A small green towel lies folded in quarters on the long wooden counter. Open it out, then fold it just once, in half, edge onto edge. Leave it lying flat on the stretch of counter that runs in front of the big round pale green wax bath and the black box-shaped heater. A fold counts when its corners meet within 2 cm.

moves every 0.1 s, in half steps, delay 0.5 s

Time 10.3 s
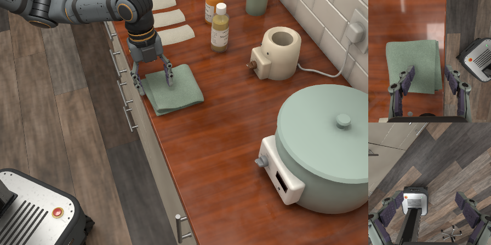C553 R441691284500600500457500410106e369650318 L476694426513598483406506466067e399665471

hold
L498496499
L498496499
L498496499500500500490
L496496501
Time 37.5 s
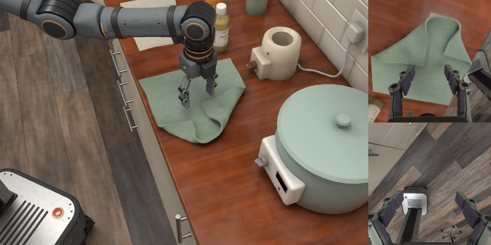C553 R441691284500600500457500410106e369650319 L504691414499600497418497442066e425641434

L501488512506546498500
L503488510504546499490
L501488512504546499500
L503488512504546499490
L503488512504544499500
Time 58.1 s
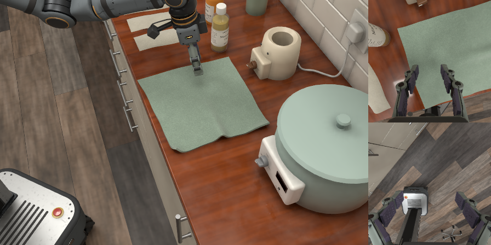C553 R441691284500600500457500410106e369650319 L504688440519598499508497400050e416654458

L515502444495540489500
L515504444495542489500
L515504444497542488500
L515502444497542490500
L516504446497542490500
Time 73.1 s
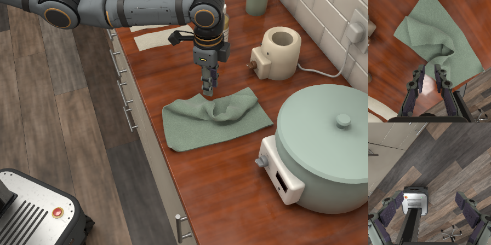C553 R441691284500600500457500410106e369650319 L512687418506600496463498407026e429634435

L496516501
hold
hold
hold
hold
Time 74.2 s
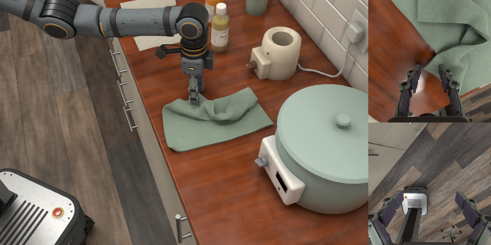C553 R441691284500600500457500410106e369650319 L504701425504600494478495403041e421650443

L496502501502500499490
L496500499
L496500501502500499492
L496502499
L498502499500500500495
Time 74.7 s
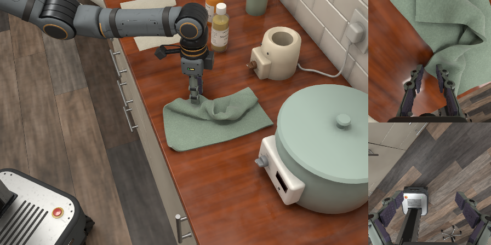C553 R441691284500600500457500410106e369650319 L504701424504600493478494403026e421650443

L496502499500500500500
hold
L496502501
hold
L498502501502500499490
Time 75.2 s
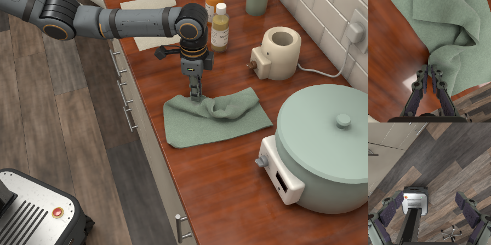C553 R441691284500600500457500410106e369650319 L504701424504600494478495403007e421650443

hold
hold
L496502501500500500500
hold
hold
L495490497
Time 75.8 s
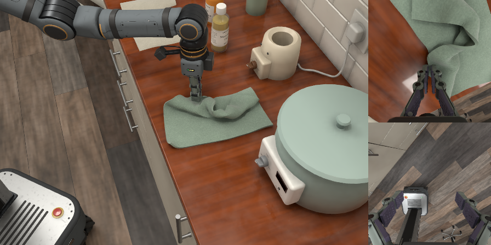C553 R441691284500600500457500410106e369650319 L504701423504600494478495403004e421650443

L494476493
L492456486502502499500
L488442480504504499500
L483434468508506498500
L479438454514508498500
L474450439522510496500
L470466423529514492500
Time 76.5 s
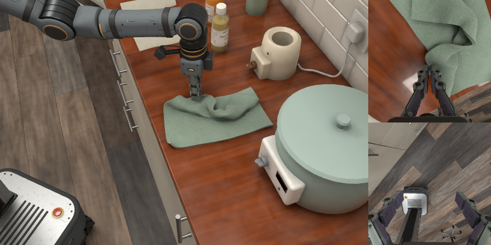C553 R441691284500600500457500410106e369650319 L503700423504600494478495403003e421651443

L466484416532518489500
L465500414534518488500
L466514416530516489500
L467524420526514490500
L470534430519512493500
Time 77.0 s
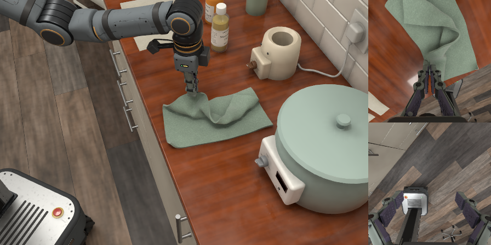C553 R441691284500600500457500410106e369650319 L501689417506600499474501403003e421650436

L475540441513508494500
L481536455
L485526469503502497500
L489512484
hold
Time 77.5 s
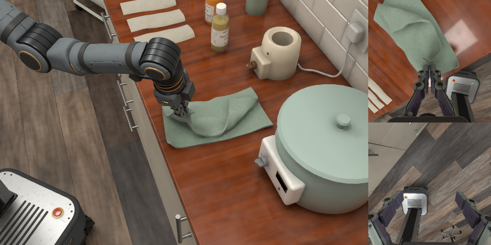C553 R441691284500600500457500410106e369650319 L494687398515596522464526410002e413653417

L496500501
hold
hold
hold
hold
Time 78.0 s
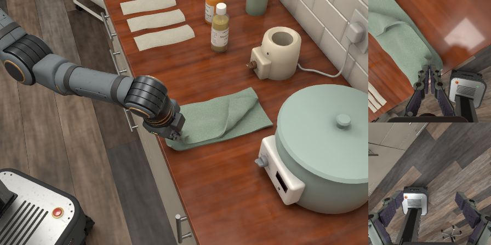C553 R441691284500600500457500410106e369650319 L490695386519594529461535415002e408654410

L501498502
L503498503
hold
hold
hold
hold
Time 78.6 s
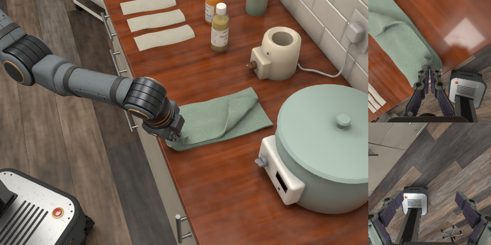C553 R441691284500600500457500410106e369650319 L490696386519594529461534415002e408654410

L492498494
L489500484
L484500471
L482494466
L487474475496500501500
L496454493490500503510
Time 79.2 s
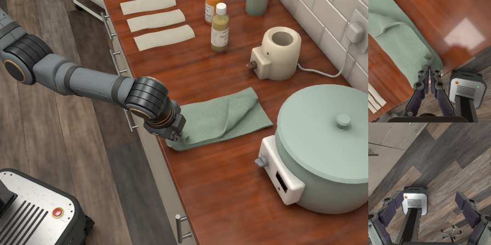C553 R441691284500600500457500410106e369650319 L490696386519594529461534415002e409653410

L512448521481500507506
L527458542472502512509
L537470556465502516500
L538476560463500517503
L533478551466500514500
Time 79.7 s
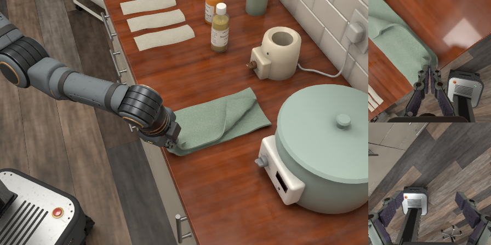C553 R441691284500600500457500410106e369650319 L488694380519594528461534414002e408652407

L524482539474500510500
L510488522
hold
hold
hold
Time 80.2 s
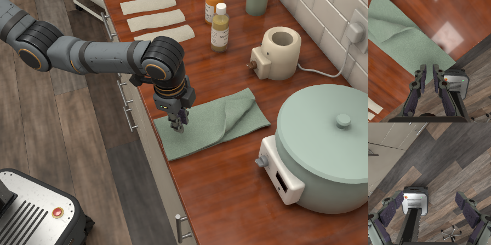C553 R441691284500600500457500410106e369650319 L494686390510599506458510410014e415650417

L498498501
L498498501500500500505
L499500502500508500500
L501504504498516501516
L505508509498530499500
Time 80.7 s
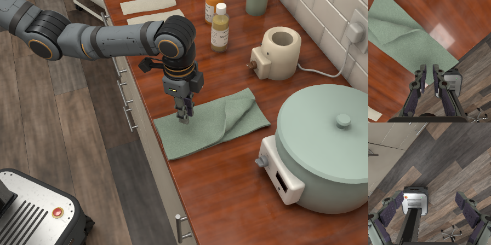C553 R441691284500600500457500410106e369650319 L497684393507600497458500409014e419648424

L507510510498538499515
L507512510499544498500
L507514510499546498516
L507512510498546499500
L505514511498546499516
L507512510498546499500
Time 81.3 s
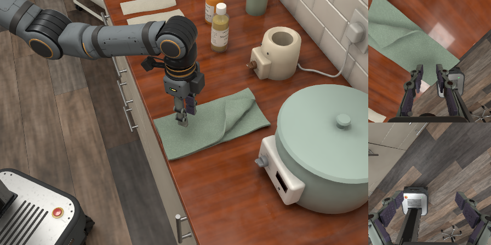C553 R441691284500600500457500410106e369650319 L498685394506600496450500413030e420648425

L507512510498546499516
L507510510498544499500
L507512510499544498517
L505514511499544498500
L507512510498546499516
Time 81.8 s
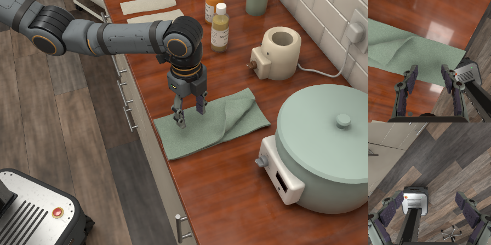C553 R441691284500600500457500410106e369650319 L500689396505600493423499436057e421647427

L507510510497546497500
L507512510497544497512
L505518509499538498500
L503524510499530498500
L500534506499520498500
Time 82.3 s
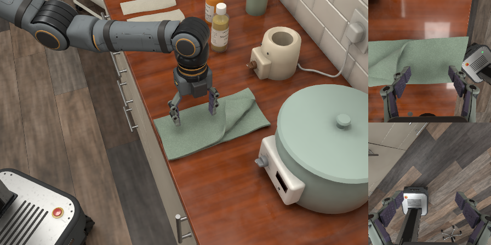C553 R441691284500600500457500410106e369650319 L502692398503599490407499464082e423644428

L497542503
L496540501
L494532500500496500500
L496516493498486499500
L496504485498476499500
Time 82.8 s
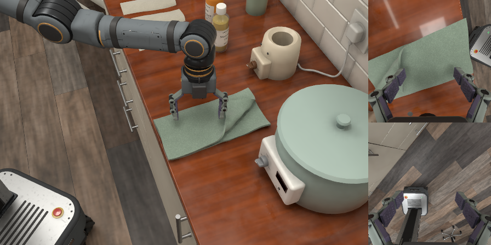C553 R441691284500600500457500410106e369650319 L504696400500599488400499499100e425640429

L497502476496466499500
L498500471496460499497
L499500467494454500496
L497500468493454498508
L497500468496454499500
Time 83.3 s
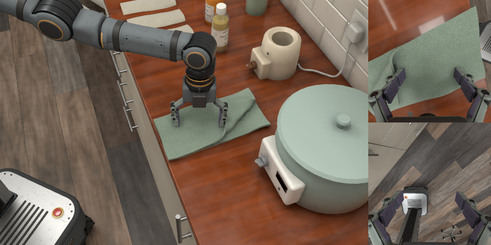C553 R441691284500600500457500410106e369650319 L505704400500599487400500501101e426638428

L497502468496454499500
L499500467498452501500
L499502467498452501500
L497500468500454500500
L497500468498454499500
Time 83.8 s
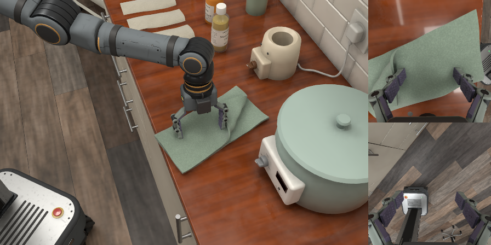C553 R441691284500600500457500410106e369650319 L506704395504599485403500475100e425640426

L497500468496454495500
L497500468494454493500
L497500468493454491500
L498500469493454490500
L498500469493456490500
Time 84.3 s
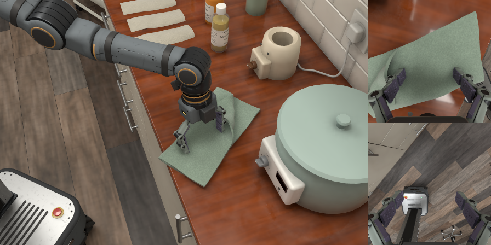C553 R441691284500600500457500410106e369650319 L507704387511599486421500439100e424639422

L498500469493456490500
L498500469493456490500
L498500469495454489500
L500500469497454488500
L500500469497454488500
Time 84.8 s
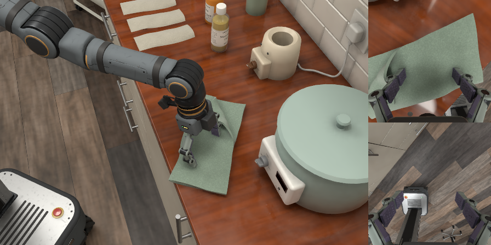C553 R441691284500600500457500410106e369650319 L508704380520597488447501415100e421642418

L504500472498460484500
L509500479497466482500
L517498487498476480500
L519498495499484482500
L515498500498492486500
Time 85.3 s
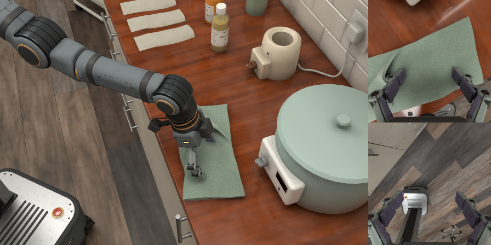C553 R441691284500600500457500410106e369650319 L508704373531595494478501402100e417645413

L506500500
hold
L497500503
hold
hold
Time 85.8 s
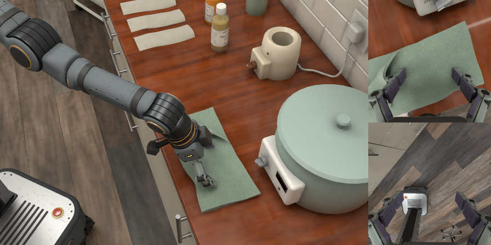C553 R441691284500600500457500410106e369650319 L512704369544590502502501400100e417641408

hold
L495482504
L495462505500502500490
L491442511501506504490
L486436518502512508482
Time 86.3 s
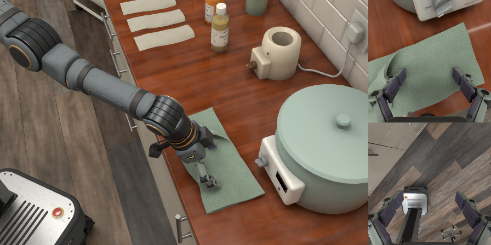C553 R441691284500600500457500410106e369650319 L513704368547588502504500400100e416641408

L477446529504520513500
L474462539505528517483
L471476546506532521500
L472480547507534523479
L470482548507534523500
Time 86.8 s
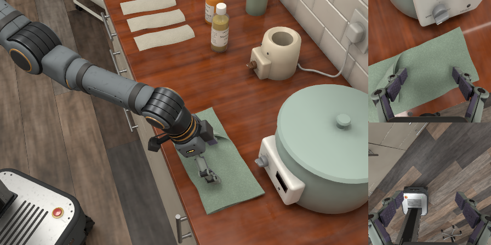C553 R442691284500600500457500410106e369650319 L513697369546589501501500400091e415644409

L469482546508534523480
L469480546508534523500
L469478546507534523480
L469478546507534523500
L469482546507534523486
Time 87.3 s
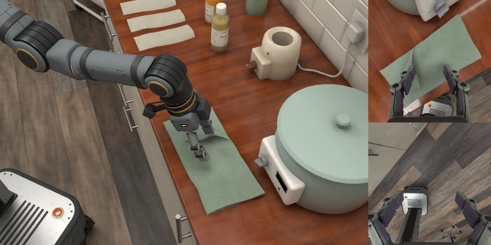C553 R441691284500600500457500410106e369650319 L507690378533594496479503402058e416648415

L475484536505528519500
L481486528504520515500
L488490516503512510500
hold
L495498504
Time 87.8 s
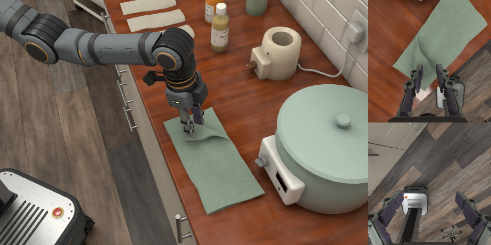C553 R441691284500600500457500410106e369650319 L501686387515599494453502412028e418648421

hold
hold
hold
hold
hold
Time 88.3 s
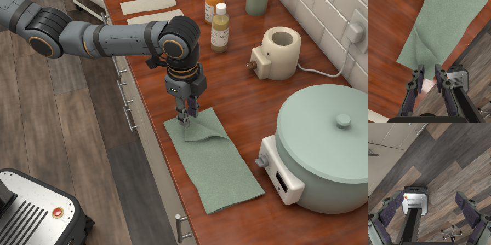C553 R441691284500600500457500410106e369650319 L498684392506600496442500418024e421646423

L496498499
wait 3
L495504497505498496500
L493510491512496492494
L491518484521494488500
L489522476527492484491
L489526474531492483500
L489530476529492484500
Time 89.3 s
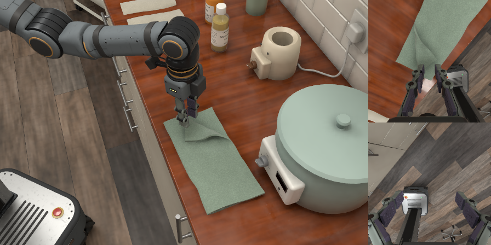C553 R441691284500600500457500410106e369650319 L498684392506600496443500418024e421646423

L491534484521494488500
L493540491
L496542499505498496500
L496542501
L496534501
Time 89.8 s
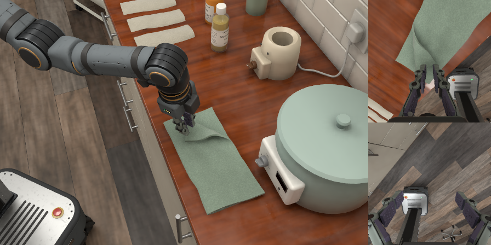C553 R441691284500600500457500410106e369650319 L497689388515598514448520417015e416648416

L499524502498500501514
L502510508491502505500
L506504515486502508529
L510504522484500509500
L511504524486500508527
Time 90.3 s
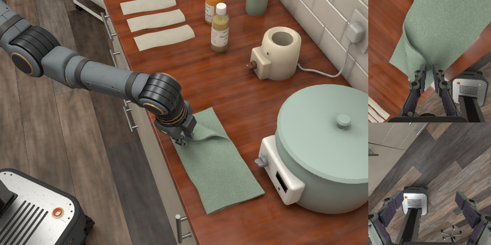C553 R441691284500600500457500410106e369650319 L496699386519596522451529418015e413649412

L509504524489500505500
L508504523493500504522
L508506523493500504500
L508506523493500504522
L508508523493500504500
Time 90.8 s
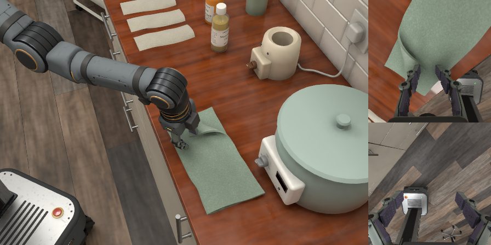C553 R441691284500600500457500410106e369650319 L498701388515598515450520416045e415649415

L508512521495500504523
L510512520
L507514519496500501500
L504508513
L500504508498500501497
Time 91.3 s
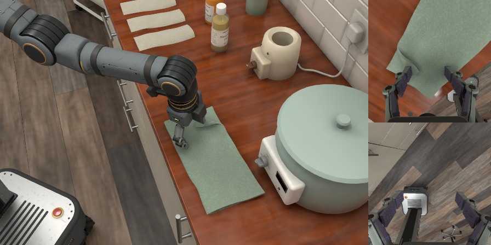C553 R441691284500600500457500410106e369650319 L500702392511599508449513415083e418648419

hold
L499502504502500499500
L497504505504500499490
L497504505504500499490
L497506505504500499505
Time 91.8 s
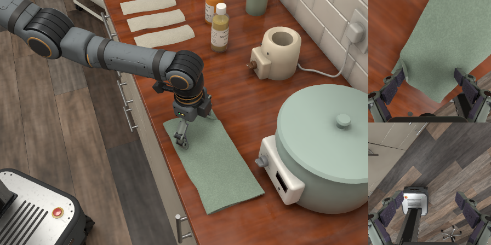C553 R441691284500600500457500410106e369650319 L503704396509599505449509415104e421645422

L498508507504498499507
L498508507
hold
hold
hold
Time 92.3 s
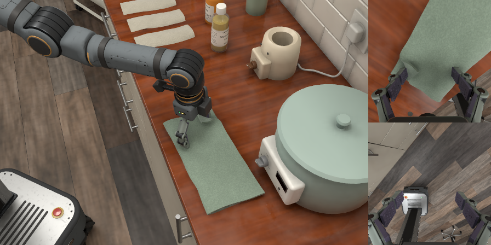C553 R441691284500600500457500410106e369650319 L502703395509600504448508415094e421644422

L496486501
L495466504501502498497
L488438510497502497500
L476420517495504495500
L455412533488508493500
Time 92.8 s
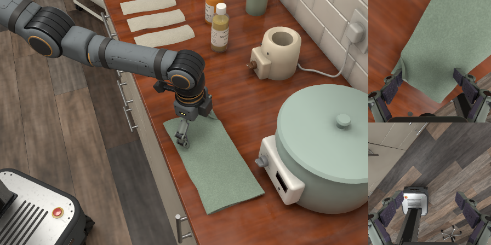C553 R441691284500600500457500410106e369650319 L503704396509599505449509414103e421645422

L438414547483510492500
L427418558479512491500
L426420560476514490497
L424422561476514490500
L427424558477514492500
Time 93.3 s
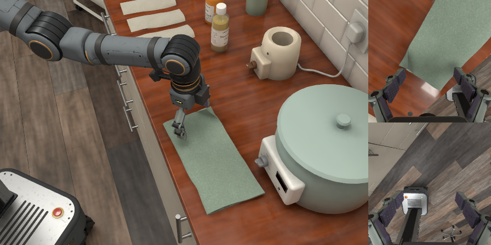C553 R442691284500600500457500410106e369650319 L501694398511599503448508415100e419649424

L437436549481512493500
L450450537484510496500
L470470519
hold
L496496499
